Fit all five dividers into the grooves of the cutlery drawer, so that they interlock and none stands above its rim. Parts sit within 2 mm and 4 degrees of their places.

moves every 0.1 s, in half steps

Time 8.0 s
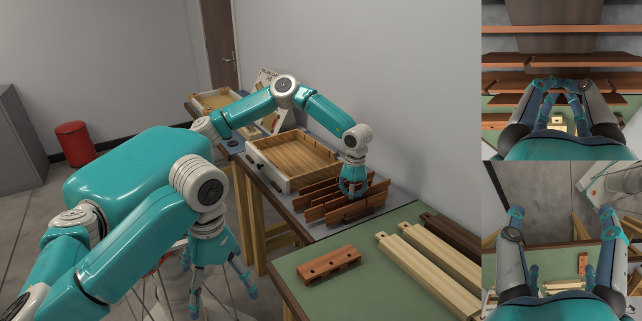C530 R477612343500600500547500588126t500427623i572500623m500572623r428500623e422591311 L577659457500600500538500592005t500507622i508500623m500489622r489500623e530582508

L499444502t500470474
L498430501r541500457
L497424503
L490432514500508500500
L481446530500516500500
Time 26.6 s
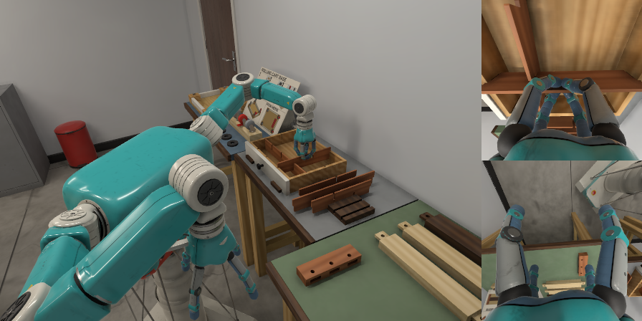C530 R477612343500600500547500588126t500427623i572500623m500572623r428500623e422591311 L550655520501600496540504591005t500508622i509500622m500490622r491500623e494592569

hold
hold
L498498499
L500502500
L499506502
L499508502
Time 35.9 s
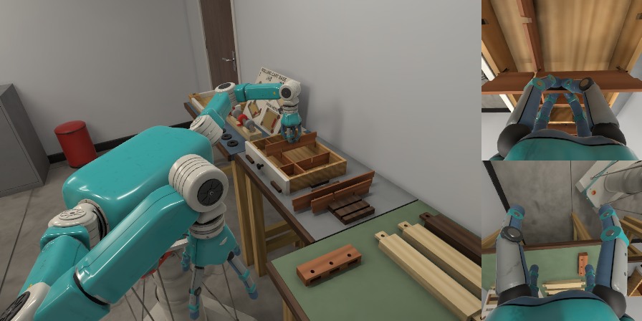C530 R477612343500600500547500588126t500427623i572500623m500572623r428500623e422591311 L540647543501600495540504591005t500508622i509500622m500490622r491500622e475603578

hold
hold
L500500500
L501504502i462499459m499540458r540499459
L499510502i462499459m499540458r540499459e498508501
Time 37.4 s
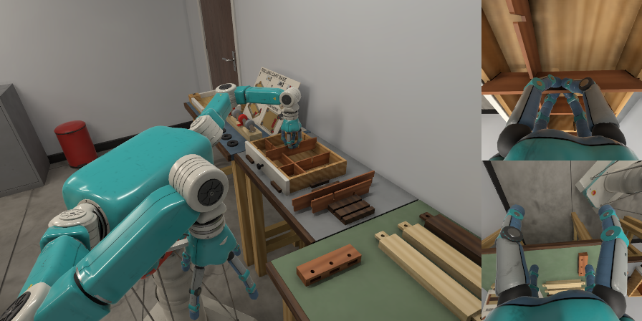C530 R477612343500600500547500588126t500427623i572500623m500572623r428500623e422591311 L540654543501600495540504591005t500508622i509500622m500490622r491500623e474604578

L496496499t499473478i462498459m499540458r539498459
L496498501t499473478i462498459m499540458r539498459
L495498503t499473478i462498459m499540458r540498459
L498498506t499473478i462498459m499540458r540498459
L500498506t499473478i462498459m499540458r539498459
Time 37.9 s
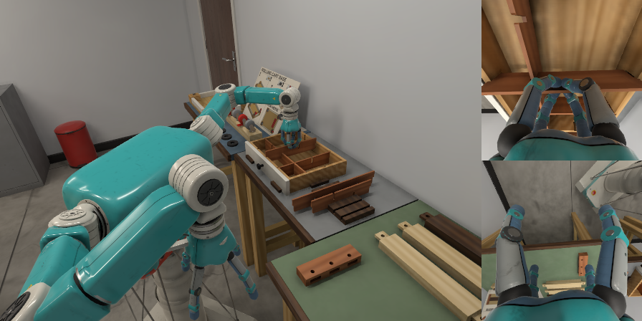C530 R477612343500600500547500588126t500427623i572500623m500572623r428500623e422591311 L540654543501600495540504591005t500508622i509500622m500490622r491500623e474604578

L502500507t499473478i462498458m499540457r540498458
L503500505t499473478i462498458m499540457r540498458
L499502502t499473478i462498458m499540457r540498458
L498504501t499473478i462498458m499540457r540498458
Lt499473478i462498458m499540457r540498458
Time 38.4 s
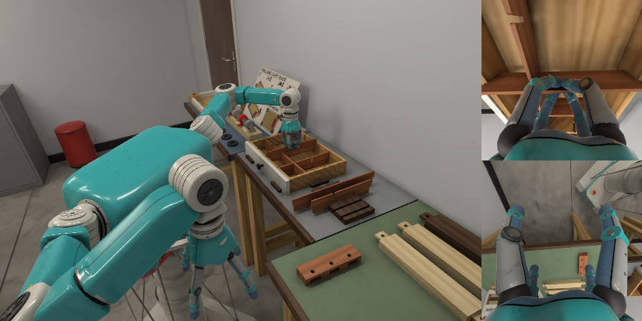C530 R477612343500600500547500588126t500427623i572500623m500572623r428500623e422591311 L540655543501600495540504591005t500508622i509500622m500490622r491500623e474604578

L498498501t499473478i462498458m499540457r540498458
Lt499473478i462498458m499540457r540498458
Lt499473479i462498459m499540457r540498459
L498498501t499473479i462498459m499540457r540498459
L498502501t499473479i462498459m499540457r540498459
L498506501t499473479i462498459m499540457r540498459
L499508502t499473479i462498459m499540457r540498459
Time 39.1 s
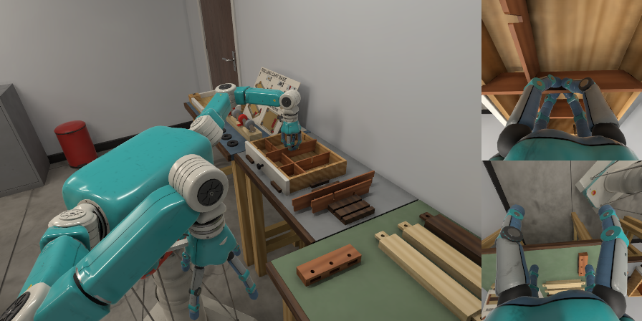C530 R477612343500600500547500588126t500427623i572500623m500572623r428500623e422591311 L540657543501600495540504591005t500508622i509500622m500490622r491500623e474604578

L499508502t499473479i462498459m499540457r540498459
L499508502t499473479i462498459m499540457r540498459
L499508502t499474479i462498459m499540457r540498459
L498508501t499474479i462498459m499540457r540498459
L498508501t499474479i462498459m499540457r540498459
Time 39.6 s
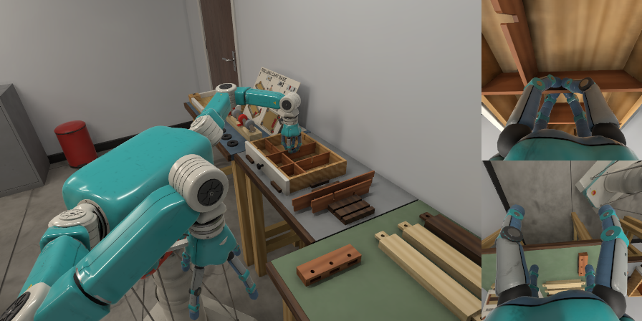C530 R477612343500600500547500588126t500427623i572500623m500572623r428500623e422591311 L540660543501600495540504591005t500508622i509500622m500490622r491500623e474604578

L499506502t499474479i462498459m499540457r540498459
L499504502t499474479i462498458m499540457r540498458e501490498
Lt499474479i462498458m498540456r540498458
Lt499474479i462498458m498540456r540498458
Lt499474479i462498458m498540456r540498458
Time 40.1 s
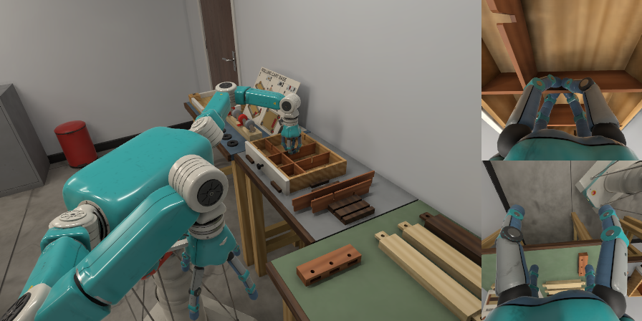C530 R477612343500600500547500588126t500427623i572500623m500572623r428500623e422592311 L540661543502600495540504591005t500508622i509500622m500490622r491500623e474603578

Lt499474479i462498458m498540456r540498458
Lt499481486i469498473m498533472r532498473
Lt500494497i489499494m499511494r511499494
L500498500t500501500i501500500m500499500r499500500
Lt500502500i502500500m500498500r498500500
L500496500t500503500i504500500m500497500r497500500
Lt500504500i505500500m500496500r496500500
L498490499t500514500i514500501m500487500r487500500
L498480499t500515500m500487500r487500500
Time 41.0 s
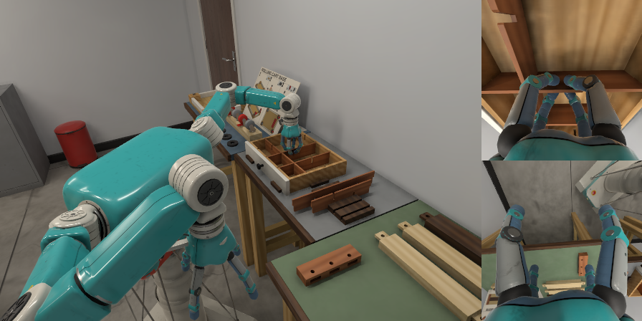C530 R477612343500600500547500588126t500427623i572500623m500572623r428500623e422592311 L540660543501600495540504591015t500514623i514500622m500485623r486500623e474602578

L498468501t500509500i509500500m500492500r491500500
L499454502t500502500r497500500
L501446496i501500500
L505446481
L512452464
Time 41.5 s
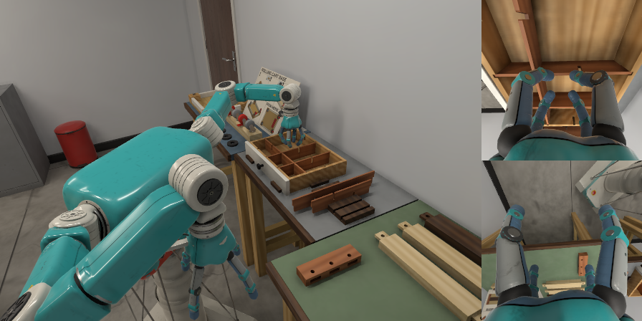C530 R477612343500600500547500588126t500427623i572500623m500572623r428500623e422592311 L540649541502600495540504591036t500525623i525500623m500475623r475500623e475601577

L522464442502498501500
L532478422
L539490401502500501500
L545496388502500501500
L546496384502498501500e591448431
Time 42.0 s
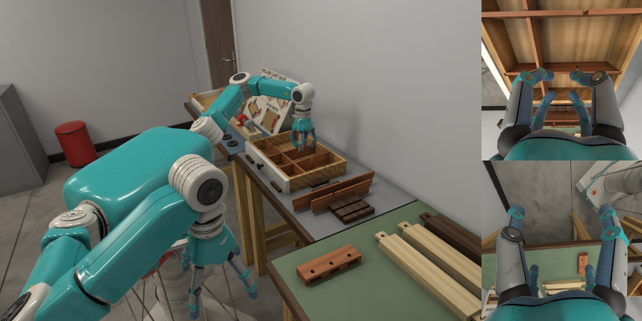C530 R477612343500600500547500588126t500427623i572500623m500572623r428500623e422592311 L550644518501600497540502592036t500525623i525500623m500475623r475500623e495591568

L544496383e586448420
L544496383502500499500
L544498383
L545498382502498501500
L544498385
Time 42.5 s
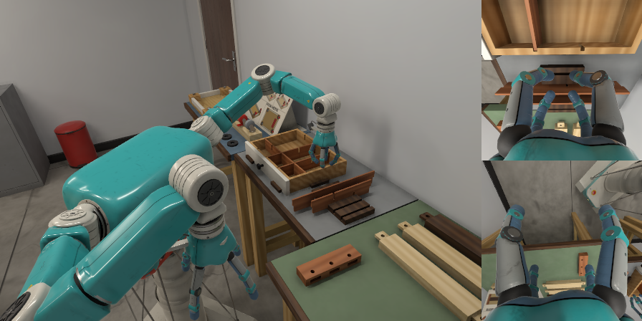C530 R477612343500600500547500588126t500427623i572500623m500572623r428500623e422591311 L561644489500600499539500592036t500525623i525500623m500475623r475500623e517580542

L537496400
L531496417
L523496440500500500500e522496435
L515496461
L505496481501500498500
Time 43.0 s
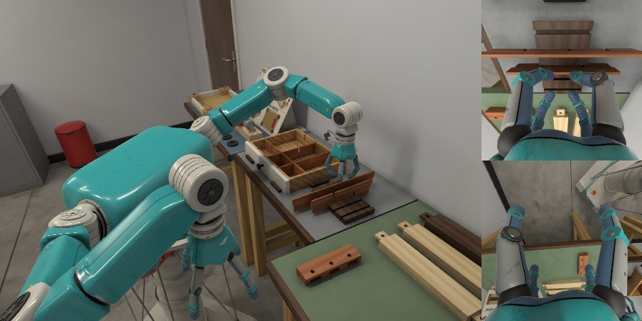C530 R477612343500600500547500588126t500427623i572500623m500572623r428500623e422591311 L571644465500600500538500592036t500525623i525500623m500475623r475500623e526579521

L501498496
hold
hold
L499528504t500496500i495500500m500505500r505500500
L503560505
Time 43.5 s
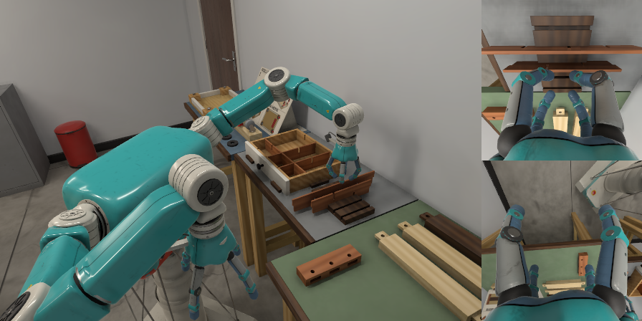C530 R477612343500600500547500588126t500427623i572500623m500572623r428500623e422591311 L571647465500600500538499592035t500524623i524500623m500476623r476500623e527580520

L503566505t500496500i495500500m500505500r505500500
L499552502498500499500t500496500i495500500m500505500r505500500
L496534501t500496500i495500500m500505500r505500500
L498520501t500496500i495500500m500505500r505500500
L499508502t500496500i495500500m500505500r506500500
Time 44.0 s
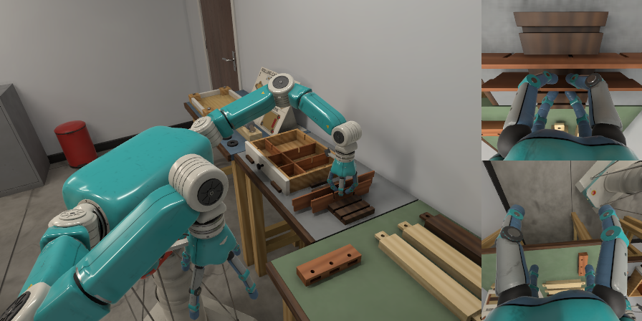C530 R477612343500600500547500588126t500427623i572500623m500572623r428500623e422591311 L572660465500600500538500593022t500518623i517500623m500483623r483500623e529585520

Lt500496500i495500500m500505500r506500500
L498498501t500496501i495500500m500505500r506500500
Lt500496501i495500500m500505500r506500500
Lt500495500i499500500m500506500r501500499
L498496499t500493496i489500494m500510494r511500493
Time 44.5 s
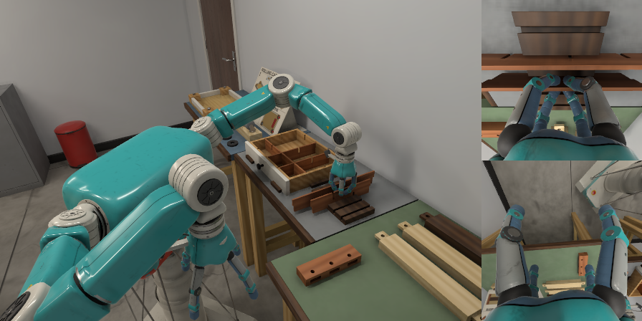C530 R477612343500600500547500588126t500427623i572500623m500572623r428500623e422591311 L572661465500600500538500593010t500512624i512500624m500489624r489500625e529585520

L498490501t500481487i472500480m500527480r529500479
L499480502t500472476i461500462m500538462r539500462
L499462502t500471474i460500458m500539458r540500458
L499446502t500472476r540500458
L498430499
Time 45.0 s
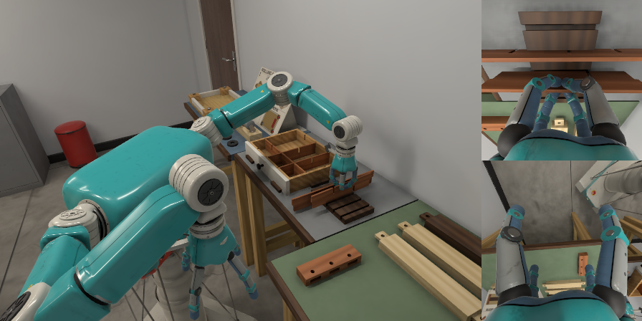C530 R477612343500600500547500588126t500427623i572500623m500572623r428500623e422591311 L572654466500600500538500593005t500509621i510500622m500491623r491500622e528583521

L498424501t500473477m500539458
L495432511500510500500
L489446524500522500500
L483466541500536500500e482486537
L478480552500548500500
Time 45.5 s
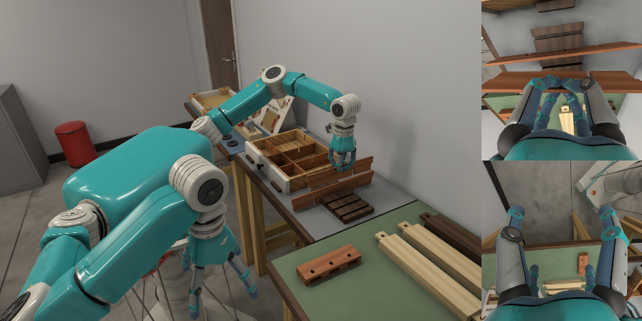C530 R477612343500600500547500588126t500427623i572500623m500572623r428500623e422591311 L570639469501600500548500588005t500509621i510500622m500491623r491500622e524577527

L471490567502560501500
L469494577502570501500
L467496582500574500500
L465496582500574500500
L465498582500574500500
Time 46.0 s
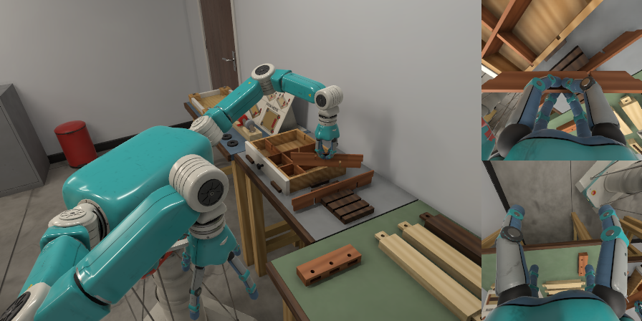C530 R477612343500600500547500588126t500427623i572500623m500572623r428500623e422591311 L562638491500600500593500537005t500509621i510500622m500491623r491500622e514581546

L467496582500576500500
L467496582500576500500
L465496582502576501500
L465496582502576501500
L465496582499576502500
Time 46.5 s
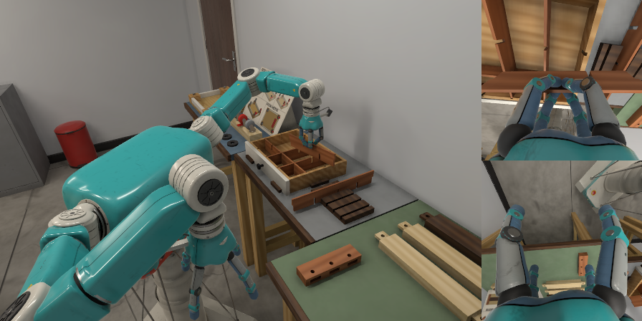C530 R477612343500600500547500588126t500427623i572500623m500572623r428500623e422591311 L553638511501600500597499474005t500509621i510500622m500491623r491500622e500587563

L465496582499576502500
L466496580500576500500t500474478i461499458m500539457r539499459e441532542
L466498580500576500500e442536538
L466498580500576500500
L466498580502576501500
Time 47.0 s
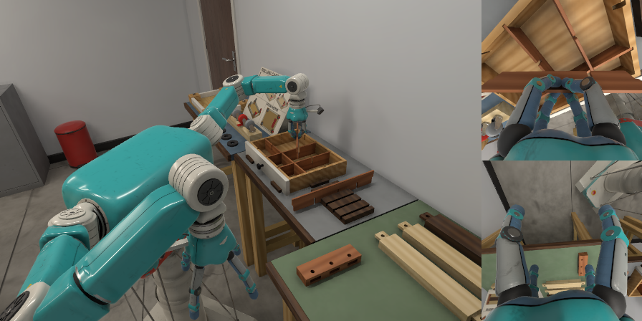C530 R477612343500600500547500588126t500427623i572500623m500572623r428500623e422591311 L544638533500600499556499417005t500509621i510500622m500491623r491500622e483596574

L466496580502576501500
L466500580500576500500e437516518
L466504580500574500500e436502514
L470506571500564500500e444492508
L476508558500554500500i461499458m500539456r539499459e457492505
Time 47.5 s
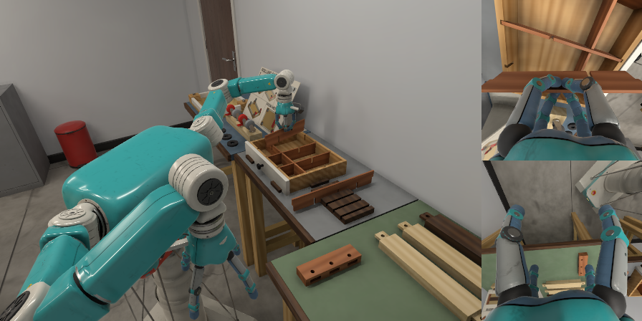C530 R477612343500600500547500588126t500427623i572500623m500572623r428500623e422591311 L534639556500600500484500401005t500509621i510500622m500491623r491500622e467599579

L482508543502542501500i461499458r539499459
L488506530502528501500i461499458r539499459
L494502515500514500500t500474479i461499458r539499460e490496499
Li461499458r539499460
L500496500i461499458r539499460
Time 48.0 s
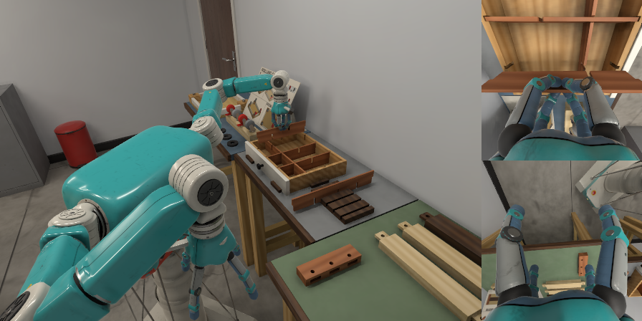C530 R477612343500600500547500588126t500427623i572500623m500572623r428500623e422591311 L531641563500600500462500407005t500509621i510500622m500491623r491500622e462598579

Li461499458r539499460
Li461499458r539498460
L501506498504502499500i461498458r539498460
L501516496509506498500i461498458r539498460
L499518498509504498500i461498458r539498460
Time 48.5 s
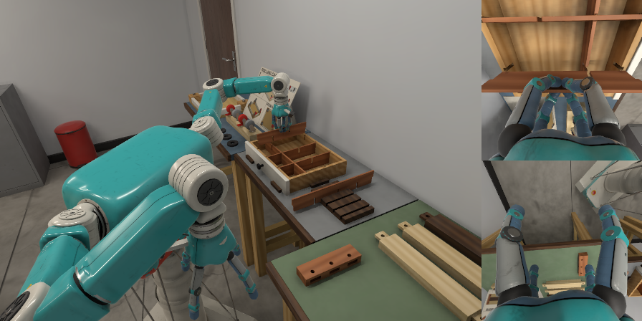C530 R477612343500600500547500588126t500427623i572500623m500572623r428500623e422591311 L532644563500600504460504408005t500509621i510500622m500491623r491500622e462598579

L499516498505502497500i461498458m500539455r539498460
L498512499i461498458r539498460
L499508502i461498458r539498460
L498502501i461498458r539498460
L496498499i461498458r539498460
